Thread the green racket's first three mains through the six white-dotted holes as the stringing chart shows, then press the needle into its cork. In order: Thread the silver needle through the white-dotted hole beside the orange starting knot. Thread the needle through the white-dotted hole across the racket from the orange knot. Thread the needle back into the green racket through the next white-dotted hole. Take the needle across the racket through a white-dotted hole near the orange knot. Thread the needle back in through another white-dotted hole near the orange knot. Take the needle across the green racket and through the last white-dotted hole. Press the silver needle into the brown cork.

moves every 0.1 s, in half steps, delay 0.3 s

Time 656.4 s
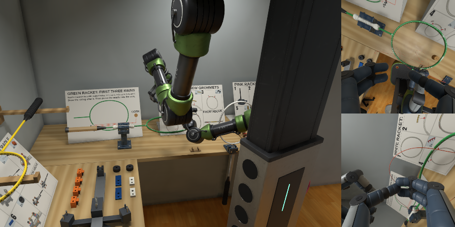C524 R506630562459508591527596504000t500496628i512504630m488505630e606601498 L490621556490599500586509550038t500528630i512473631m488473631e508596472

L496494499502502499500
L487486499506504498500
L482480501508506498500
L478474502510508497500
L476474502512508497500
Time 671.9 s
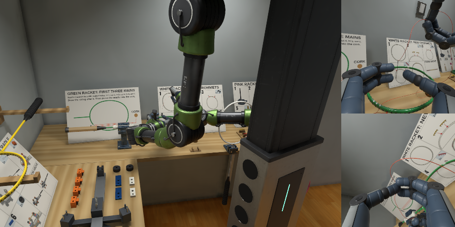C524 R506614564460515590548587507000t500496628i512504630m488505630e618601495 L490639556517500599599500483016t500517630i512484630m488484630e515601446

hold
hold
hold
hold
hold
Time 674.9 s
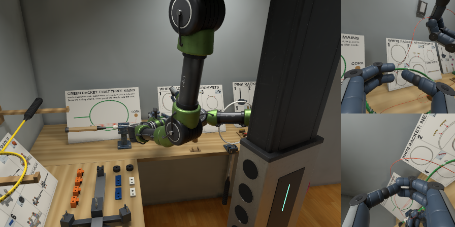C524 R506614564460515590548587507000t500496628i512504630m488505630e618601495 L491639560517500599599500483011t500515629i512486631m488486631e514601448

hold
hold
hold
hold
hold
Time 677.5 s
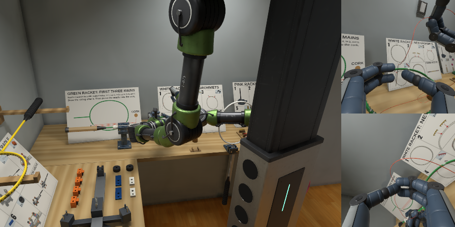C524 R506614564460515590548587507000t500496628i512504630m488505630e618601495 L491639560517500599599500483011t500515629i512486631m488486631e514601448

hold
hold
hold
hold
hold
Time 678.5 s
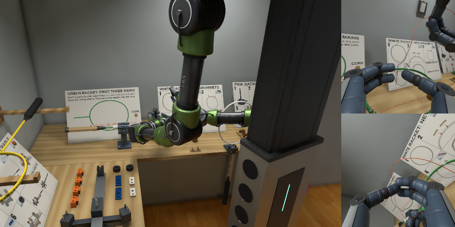C524 R506614564460515590548587507000t500496628i512504630m488505630e618601495 L491639560517500599599500483011t500515629i512486631m488486631e514601448

L502498499
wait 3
Lt500495500i500505500m500505500
hold
Lt500495500i500505500m500506500
Lt500495500i500506500m500506500
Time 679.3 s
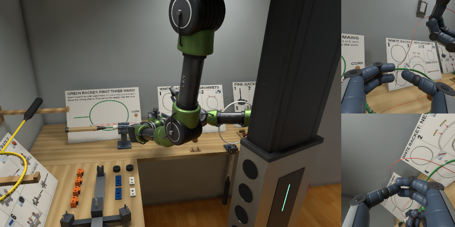C524 R506614564460515590548587507000t500496628i512504630m488505630e618601495 L491639560517500599599500483011t500515629i512486631m488486631e514601448

Lt500495500i500505500
Lt500498499i500502499m500502499
Lt500496498i500503498m500504498
Lt500496498i500504498
hold
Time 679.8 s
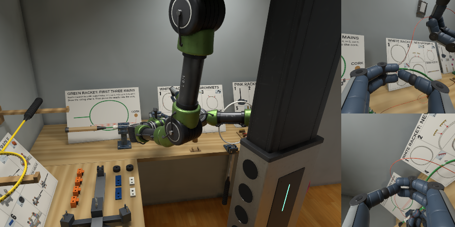C524 R506614564460515590548587507000t500496628i512504630m488505630e618601495 L491639560517500599599500483000t500507629i512494631m488494631e514601448

Lt500498499i500502499
hold
Lt500498499i500502499
hold
hold
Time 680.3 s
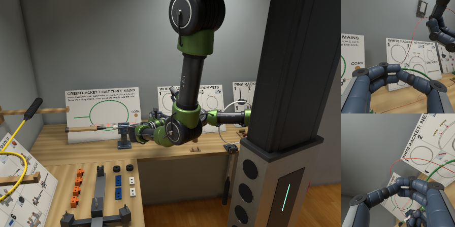C524 R506614564460515590548587507000t500496628i512504630m488505630e618601495 L491639560517500599599500483000t500505628i512496630m488496630e514601448

hold
hold
hold
hold
hold
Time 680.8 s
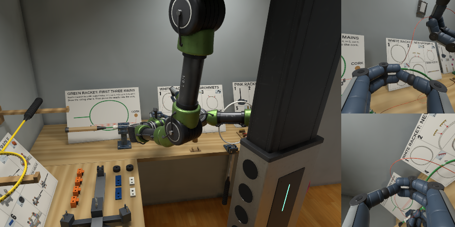C524 R506614564460515590548587507000t500496628i512504630m488505630e618601495 L491639560517500599599500483000t500505628i512496630m488496630e514601448

hold
hold
hold
hold
hold
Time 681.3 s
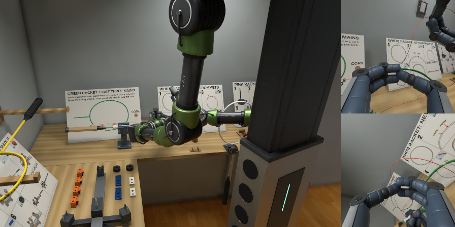C524 R506614564460515590548587507000t500496628i512504630m488505630e618601495 L491639560517500599599500483000t500505628i512496630m488496630e514601448

hold
hold
hold
hold
hold
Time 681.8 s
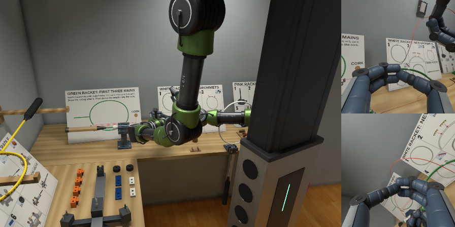C524 R506614564460515590548587507000t500496628i512504630m488505630e618601495 L491639560517500599599500483000t500505628i512496630m488496630e514601448

hold
hold
hold
hold
hold
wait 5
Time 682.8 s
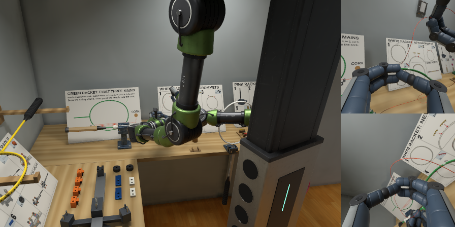C524 R506614564460515590548587507000t500496628i512504630m488505630e618601495 L491639560517500599599500483000t500505628i512496630m488496630e514601448

hold
hold
hold
hold
hold
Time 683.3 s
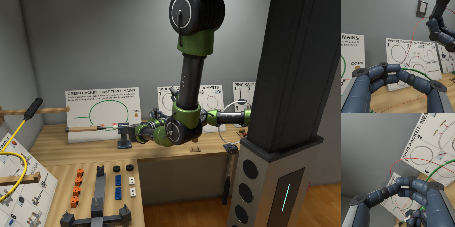C524 R506614564460515590548587507000t500496628i512504630m488505630e618601495 L491639560517500599599500483000t500505628i512496630m488496630e514601448

hold
hold
hold
hold
hold
hold
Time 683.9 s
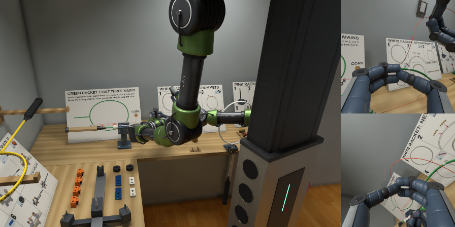C524 R506614564460515590548587507000t500496628i512504630m488505630e618601495 L491639560517500599599500483000t500505628i512496630m488496630e514601448

hold
hold
hold
hold
hold
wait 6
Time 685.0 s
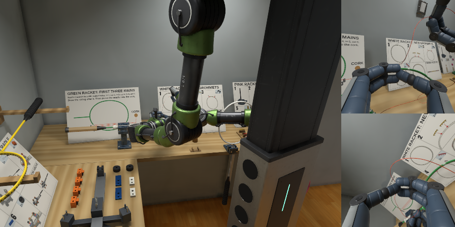C524 R506614564460515590548587507000t500496628i512504630m488505630e618601495 L491639560517500599599500483000t500505628i512496630m488496630e514601448

hold
hold
hold
hold
hold
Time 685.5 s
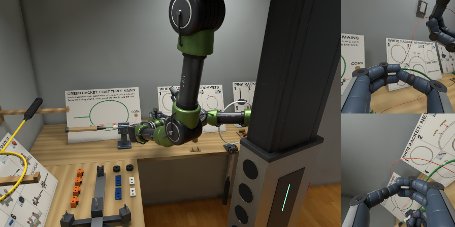C524 R506614564460515590548587507000t500496628i512504630m488505630e618601495 L491639560517500599599500483000t500505628i512496630m488496630e514601448

hold
hold
hold
hold
hold
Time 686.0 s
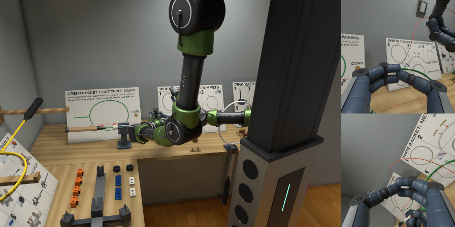C524 R506614564460515590548587507000t500496628i512504630m488505630e618601495 L491639560517500599599500483000t500505628i512496630m488496630e514601448

hold
hold
hold
hold
hold
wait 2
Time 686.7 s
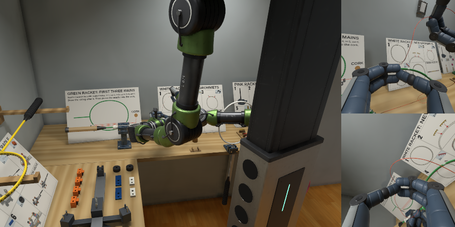C524 R506614564460515590548587507000t500496628i512504630m488505630e618601495 L491639560517500599599500483000t500505628i512496630m488496630e514601448

hold
hold
hold
hold
hold
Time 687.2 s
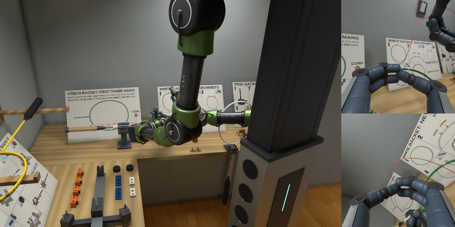C524 R506614564460515590548587507000t500496628i512504630m488505630e618601495 L491639560517500599599500483000t500505628i512496630m488496630e514601448

hold
hold
hold
hold
hold
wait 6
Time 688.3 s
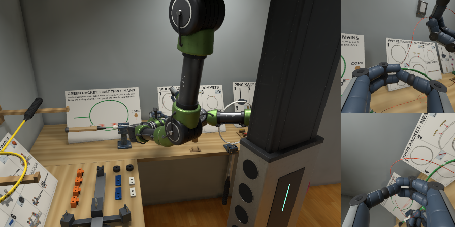C524 R506614564460515590548587507000t500496628i512504630m488505630e618601495 L491639560517500599599500483000t500505628i512496630m488496630e514601448

hold
hold
hold
hold
hold
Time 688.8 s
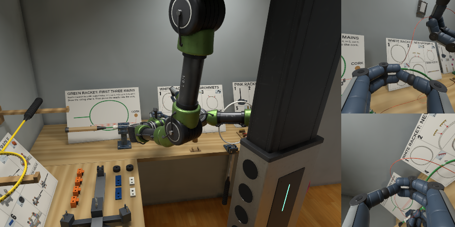C524 R506614564460515590548587507000t500496628i512504630m488505630e618601495 L491639560517500599599500483000t500505628i512496630m488496630e514601448

hold
hold
hold
hold
hold
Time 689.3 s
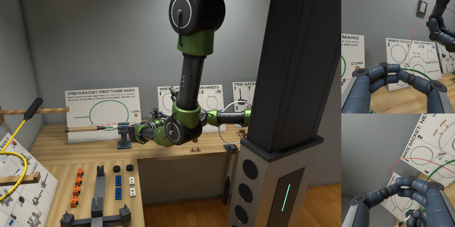C524 R506614564460515590548587507000t500496628i512504630m488505630e618601495 L491639560517500599599500483000t500505628i512496630m488496630e514601448

hold
hold
hold
hold
hold
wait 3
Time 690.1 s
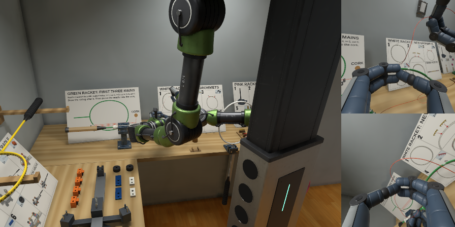C524 R506614564460515590548587507000t500496628i512504630m488505630e618601495 L491639560517500599599500483000t500505628i512496630m488496630e514601448

hold
hold
hold
hold
hold
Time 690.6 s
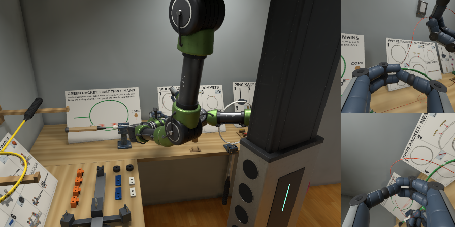C524 R506614564460515590548587507000t500496628i512504630m488505630e618601495 L491639560517500599599500483000t500505628i512496630m488496630e514601448

hold
hold
hold
hold
hold
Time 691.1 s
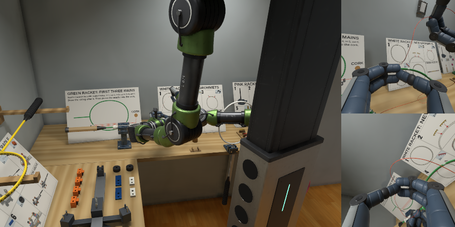C524 R506614564460515590548587507000t500496628i512504630m488505630e618601495 L491639560517500599599500483000t500505628i512496630m488496630e514601448

L498504499
L493508498
L491512496
L489514497
L489514497
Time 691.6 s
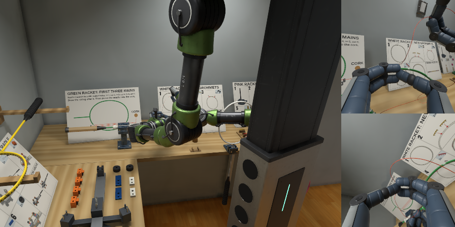C524 R506614564460515590548587507000t500496628i512504630m488505630e618601495 L491639560517500599599499483000t500505628i512496630m488496630e514601448

L489514497
hold
hold
hold
hold
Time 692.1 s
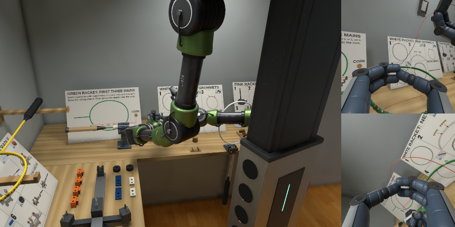C524 R506614564460515590548587507000t500496628i512504630m488505630e618601495 L489642560517500599599499483000t500505628i512496630m488496630e512600450

hold
hold
hold
hold
hold
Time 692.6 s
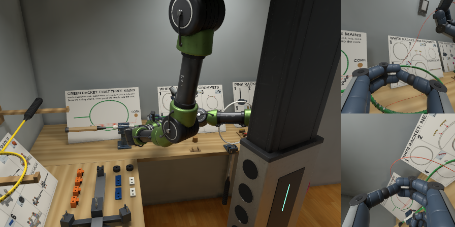C524 R506614564460515590548587507000t500496628i512504630m488505630e618601495 L488643559517500599599500483000t500505628i512496630m488496630e511600451

hold
hold
hold
hold
hold
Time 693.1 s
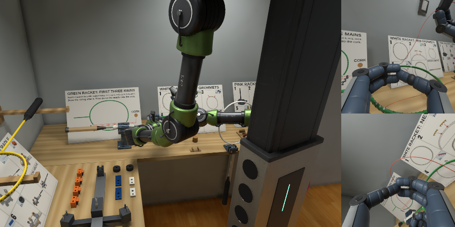C524 R506614564460515590548587507000t500496628i512504630m488505630e618601495 L488643559517500599599500483000t500505628i512496630m488496630e511600451

hold
hold
hold
hold
hold
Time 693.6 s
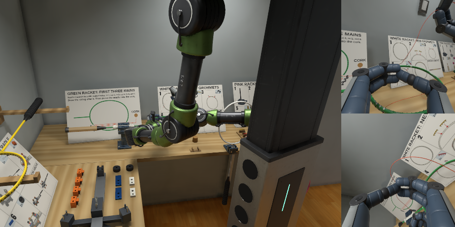C524 R506614564460515590548587507000t500496628i512504630m488505630e618601495 L488643559517500599599500483000t500505628i512496630m488496630e511600451

hold
hold
hold
hold
hold
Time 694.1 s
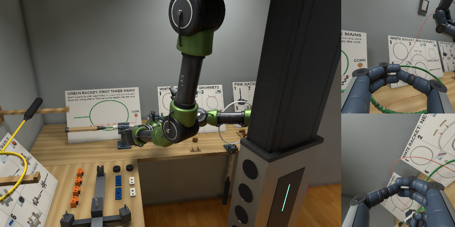C524 R506614564460515590548587507000t500496628i512504630m488505630e618601495 L488643559517500599599500483000t500505628i512496630m488496630e511600451

hold
hold
hold
hold
hold
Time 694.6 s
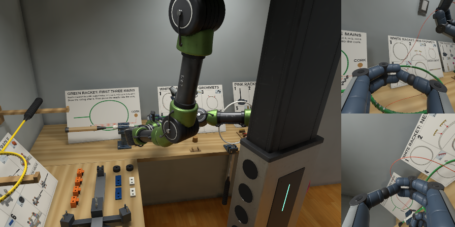C524 R506614564460515590548587507000t500496628i512504630m488505630e618601495 L488643559517500599599500483000t500505628i512496630m488496630e511600451

hold
hold
hold
hold
hold
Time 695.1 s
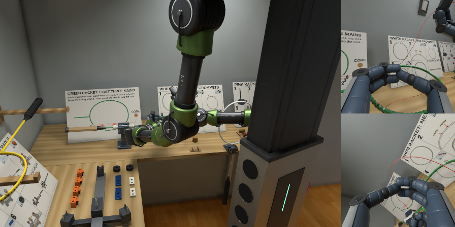C524 R506614564460515590548587507000t500496628i512504630m488505630e618601495 L488643559517500599599500483000t500505628i512496630m488496630e511600451

hold
hold
hold
hold
hold
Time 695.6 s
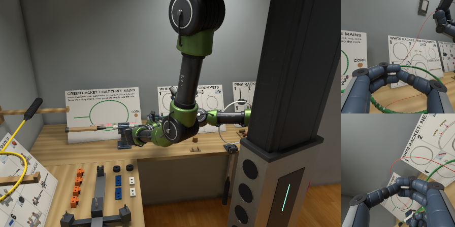C524 R506614564460515590548587507000t500496628i512504630m488505630e618601495 L488643559517500599599500483000t500505628i512496630m488496630e511600451

hold
hold
hold
hold
hold
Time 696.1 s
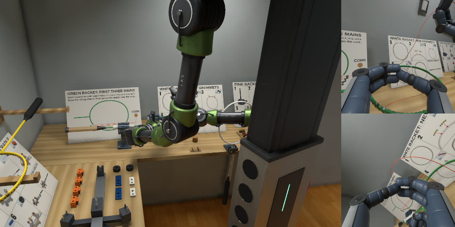C524 R506614564460515590548587507000t500496628i512504630m488505630e618601495 L488643559517500599599500483000t500505628i512496630m488496630e511600451

hold
hold
hold
hold
hold
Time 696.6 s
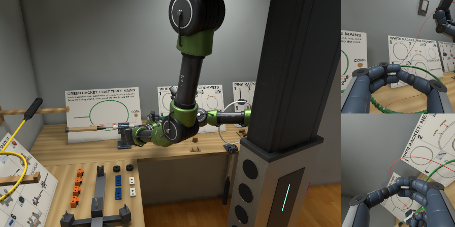C524 R506614564460515590548587507000t500496628i512504630m488505630e618601495 L488643559517500599599500483000t500505628i512496630m488496630e511600451

hold
hold
hold
hold
hold
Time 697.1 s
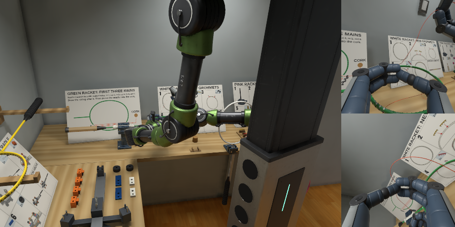C524 R506614564460515590548587507000t500496628i512504630m488505630e618601495 L488643559517500599599500483000t500505628i512496630m488496630e511600451

hold
hold
hold
hold
hold
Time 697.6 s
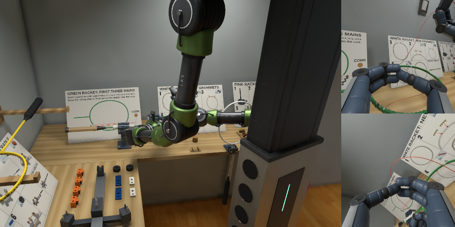C524 R506614564460515590548587507000t500496628i512504630m488505630e618601495 L488643559517500599599500483000t500505628i512496630m488496630e511600451

hold
hold
hold
hold
hold
hold
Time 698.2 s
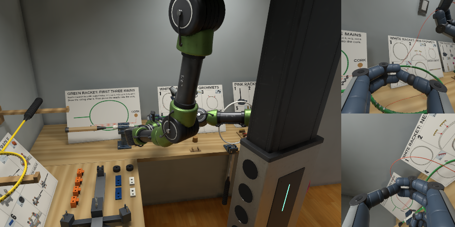C524 R506614564460515590548587507000t500496628i512504630m488505630e618601495 L488643559517500599599500483000t500505628i512496630m488496630e511600451

hold
hold
hold
hold
hold
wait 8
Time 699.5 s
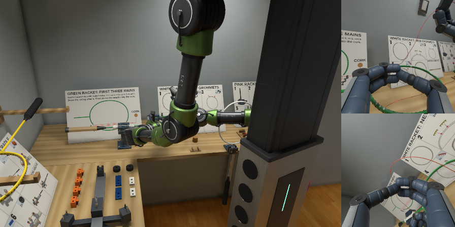C524 R506614564460515590548587507000t500496628i512504630m488505630e618601495 L488643559517500599599500483000t500505628i512496630m488496630e511600451

hold
hold
hold
hold
hold
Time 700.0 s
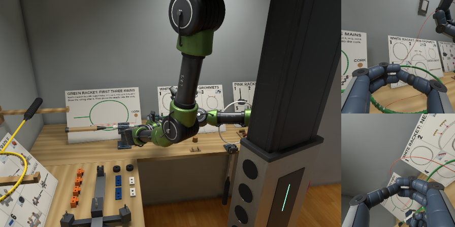C524 R506614564460515590548587507000t500496628i512504630m488505630e618601495 L488643559517500599599500483000t500505628i512496630m488496630e511600451

hold
hold
hold
hold
hold
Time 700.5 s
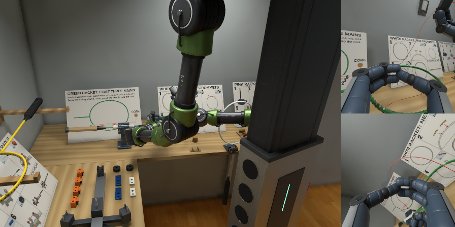C524 R506614564460515590548587507000t500496628i512504630m488505630e618601495 L488643559517500599599500483000t500505628i512496630m488496630e511600451

hold
hold
hold
R499502504
R496506509
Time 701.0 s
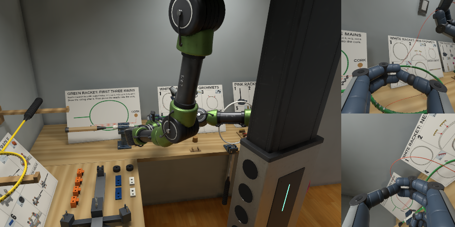C524 R506614564460515590548587507000t500496628i512504630m488505630e618601495 L488643559517500599599500483000t500505628i512496630m488496630e511600451

R492514519
R492518525
R489520530
R489520530
R487520530
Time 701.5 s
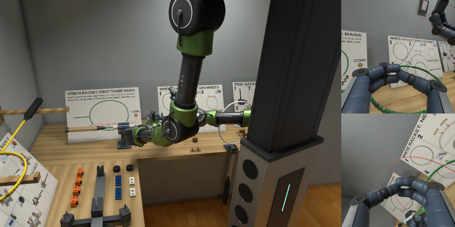C524 R505615566460515590548587507000t500496628i512504630m488505630e617601496 L488643559517500599599500483000t500505628i512496630m488496630e511600451

R489520530
R489518528
R491514521
R495510514
hold
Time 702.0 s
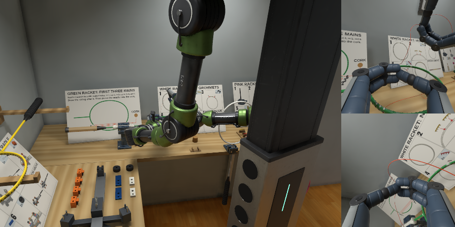C524 R503619572460515590548587507000t500496628i512504630m488505630e612601497 L488643559517500599599500483000t500505628i512496630m488496630e511600451

hold
hold
hold
hold
Rt500502498m500498499
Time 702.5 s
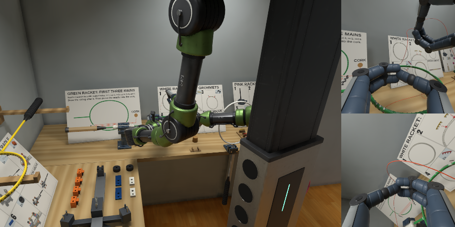C524 R502621575460515590548587507000t500496628i512504630m488505630e609601498 L488643559517500599599500483000t500505628i512496630m488496630e511600451

Rt500492502i500507502m500508502
Rt500479505i500522505m500522505
Rt500474506i500528505m500529505
Rt500475504i500524503
Ri500514501m500514501
hold
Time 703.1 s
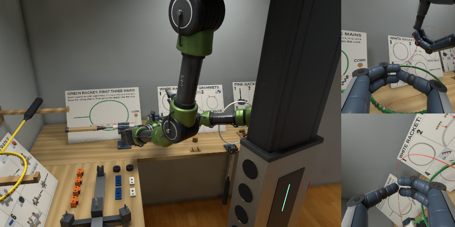C524 R502621575460515590548587507000t500492629i512507631m488508631e609601498 L488643559517500599599499483000t500505628i512496630m488496630e511600451

hold
hold
hold
hold
hold
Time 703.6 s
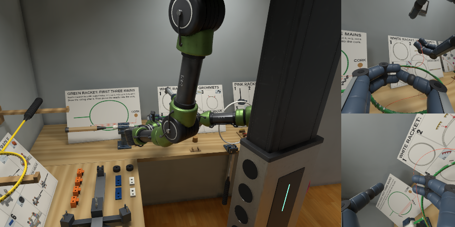C524 R502621575460515590548587507054t500464634i512535635m488535635e609601498 L488643559517500599599500483000t500505628i512496630m488496630e511600451

R503498497
R506498490
R510496481
R517496469
R524496459
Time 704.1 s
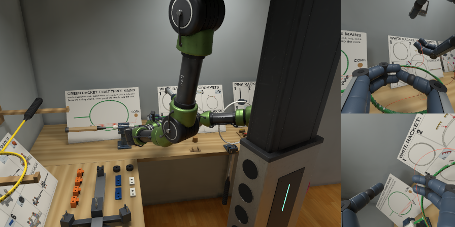C524 R502621575460515590548587507055t500463634i512535635m488536635e609601498 L488643559517500599599500483000t500505628i512496630m488496630e511600451

R531494451
R535492445501500498500
R541490442500504492500
R547490440501508487500
R550488437502510485500
